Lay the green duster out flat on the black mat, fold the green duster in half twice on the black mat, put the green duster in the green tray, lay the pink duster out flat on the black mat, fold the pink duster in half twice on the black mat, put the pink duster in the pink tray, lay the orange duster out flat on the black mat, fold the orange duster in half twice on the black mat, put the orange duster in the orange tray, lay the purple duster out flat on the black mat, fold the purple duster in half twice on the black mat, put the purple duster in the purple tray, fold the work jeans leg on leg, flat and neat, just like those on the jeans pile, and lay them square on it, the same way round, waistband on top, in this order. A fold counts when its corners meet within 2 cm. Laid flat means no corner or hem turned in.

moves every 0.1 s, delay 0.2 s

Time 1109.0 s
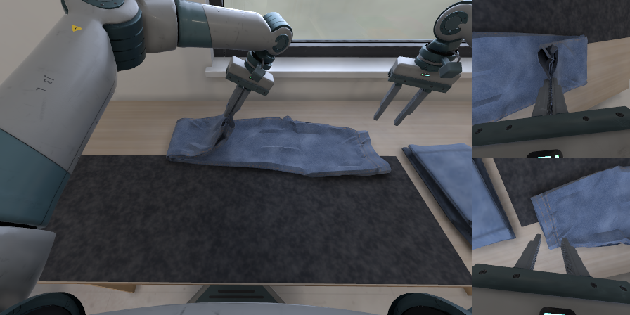C552 R617604368500600499408500540046e651536289 L495609377455589499411455500005e452532338 E500552

R515500492500486500500e505500491 L537537498501500506500
R514500492500487500500 L534538498501500505500
R511499494501489499500 L527533498501500504500
R509500496500491499500 L519525498501501503500
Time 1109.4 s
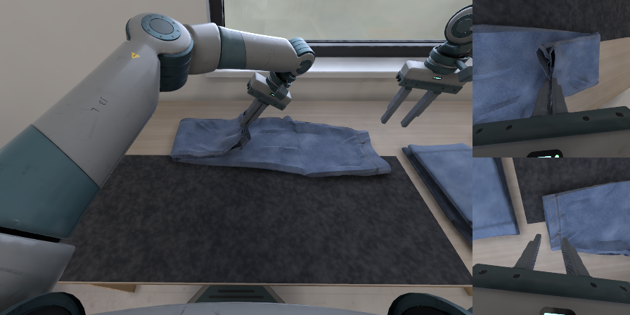C552 R622604366500600499403500525046e653537286 L508621377449586499414449500005e470542336 E500552

L510515499
hold
R500499499500499500500 L501502499500500500500
hold
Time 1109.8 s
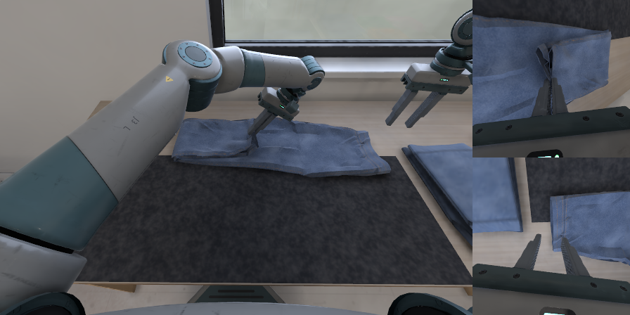C552 R624605365500600499402501518046e653537284 L513628377447585500415447500005e478549334 E500552

hold
hold
hold
hold
R498498499
